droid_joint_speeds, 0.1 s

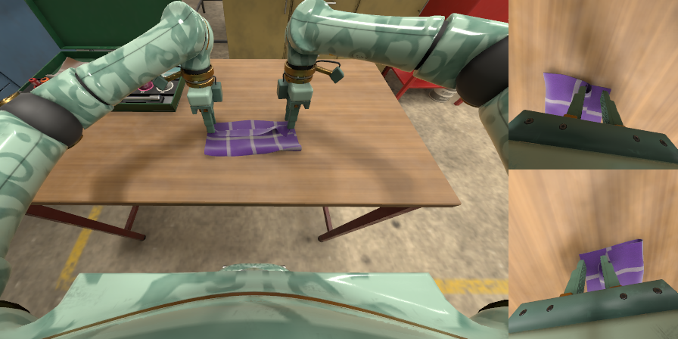R joints 107 22 -97 80 134 -108 -2, 556 -104 24, -12 -1 -99, -99 -7 12, 28. L joints 89 25 -70 87 131 -134 23, 541 123 24, -12 0 -99, 99 6 -12, 28. Torso joints 217. Base. Head 0 60. Camera 187 0 383, 50 0 -87, 0 -100 0

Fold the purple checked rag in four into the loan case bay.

[0.01, 0.02, 0.00, 0.06, -0.04, 0.02, 0.03, 0.75, 0.00, 0.00, 0.00, 0.00, 0.00, 0.00, 0.00, 0.74, 0.000, 0.000, 0.000, 0.00, 0.00, 0.00]
